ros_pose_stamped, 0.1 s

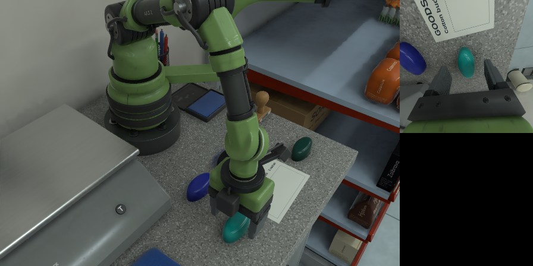R 298 168 41, 0 0 -100, 70 71 0, 68. Camera 675 56 578, -74 9 -66, 11 99 0
pose: {position: {x: 0.2976, y: 0.1684, z: 0.0406}, orientation: {x: 0.379, y: 0.925, z: 0.000, w: 0.000}}
gripper: {position: 0.0680}

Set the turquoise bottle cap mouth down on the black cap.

pose: {position: {x: 0.2976, y: 0.1683, z: 0.0192}, orientation: {x: 0.379, y: 0.925, z: 0.000, w: 0.000}}
gripper: {position: 0.0559}
